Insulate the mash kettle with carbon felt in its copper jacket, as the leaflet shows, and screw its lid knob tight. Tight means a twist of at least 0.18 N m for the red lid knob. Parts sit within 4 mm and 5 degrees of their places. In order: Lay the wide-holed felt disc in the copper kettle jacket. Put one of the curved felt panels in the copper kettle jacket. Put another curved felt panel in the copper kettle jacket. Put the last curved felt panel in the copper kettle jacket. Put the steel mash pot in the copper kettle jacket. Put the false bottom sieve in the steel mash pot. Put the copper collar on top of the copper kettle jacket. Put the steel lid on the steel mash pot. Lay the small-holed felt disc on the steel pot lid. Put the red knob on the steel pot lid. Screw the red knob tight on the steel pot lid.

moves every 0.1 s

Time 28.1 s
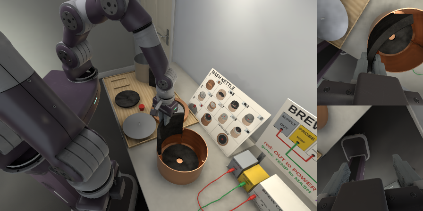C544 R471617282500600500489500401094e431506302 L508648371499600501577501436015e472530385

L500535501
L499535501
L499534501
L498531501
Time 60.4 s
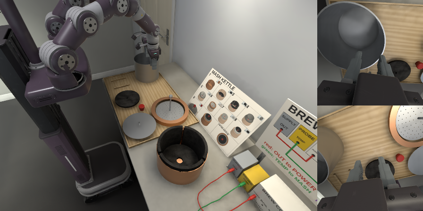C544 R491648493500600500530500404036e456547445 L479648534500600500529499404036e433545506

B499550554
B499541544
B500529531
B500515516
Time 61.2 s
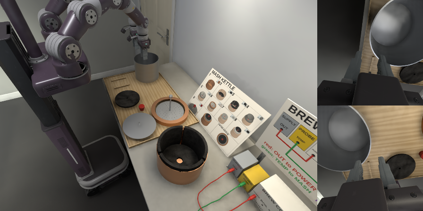C544 R477647518500600500540500409036e445547473 L460647557500600500540500408036e414545530

hold
hold
hold
hold
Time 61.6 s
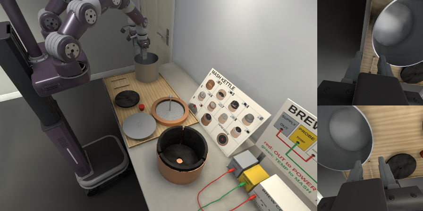C544 R476647519500600500540500409036e445547473 L459648558500600500540500409036e414545530

hold
hold
R505504500 L504504502
R512510501 L510510505
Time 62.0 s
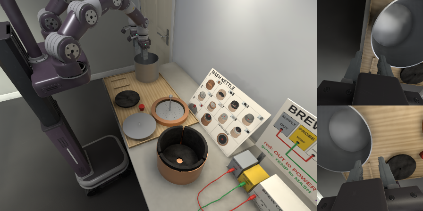C544 R478649519500600500540500408036e446548473 L461649558500600500540500408036e415546530

R520517502 L518517508
R525521503 L522521510
R522523501 L519522508
R515521500 L513521505
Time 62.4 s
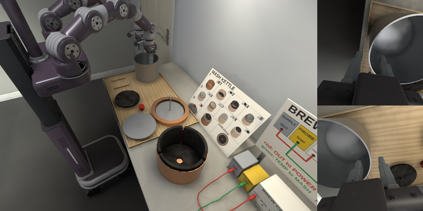C544 R487658520499600500540500409036e451559474 L469658562499600500540500409036e420559533

R507518499 L507518502
R501517499 L502517499
R499514499 L499514499
R499513499 L499512499
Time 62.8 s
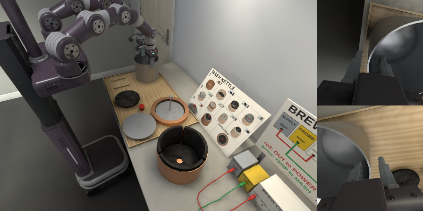C544 R488664520500600500540500409036e453567475 L470665563500600500540500409036e421566534

L500506499
R499502499
hold
R499499498500500500464 L498499498500500500464
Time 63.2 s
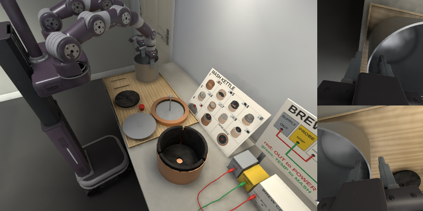C544 R488666520500600500540500409036e453568475 L470666563500600500540500409036e422568534

hold
L499499499
hold
R499499499
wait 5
R498499499
hold
hold
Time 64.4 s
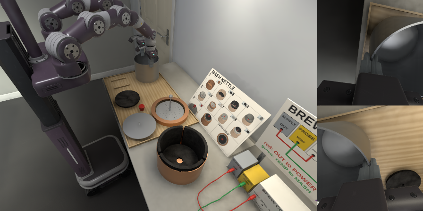C544 R488666520500600500540500408004e453568475 L470667563500600500540500408004e422568534

R499489499 L499489499
R499478497 L500478497
R501468489 L501467489
R502465478500498500500 L500464477501498500500
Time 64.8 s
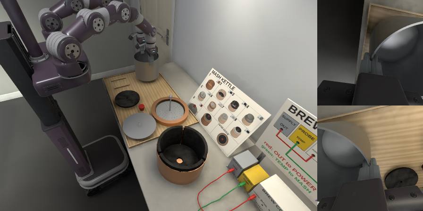C544 R489661520500600500540500408004e453561474 L470662562500600500540500408004e421562532

R504469466500496500500 L501469465501497500500
R506475458500496500500 L501476457500496500500
R507481456500496501500 L502481454500496500500
R508482457499495501500 L502483454500496500500
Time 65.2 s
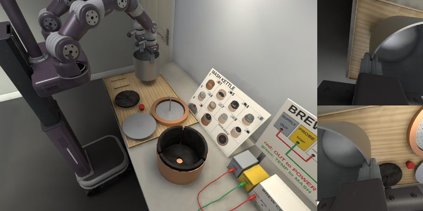C544 R491650506501600501544500410004e454546465 L471650548500600500544500410004e420549523

R507484457499495501500 L502485454500496500500
R506484458499496501500 L501485454500496499500
R505484458499496501500 L501484455501496499500
R505484457499496501500 L501483454501496499500
